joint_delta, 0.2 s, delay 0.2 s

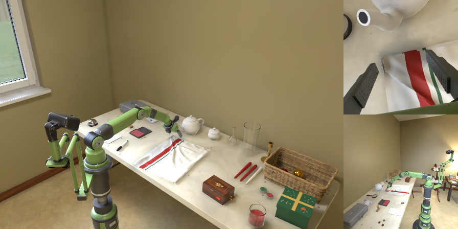R joints -48 79 45 2 25 -19, 461 531 55, 34 46 -82, 80 -60 0, 90. Camera 363 -1301 1153, 3 89 -45, 100 -4 0

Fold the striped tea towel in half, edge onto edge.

R495452549454553519500
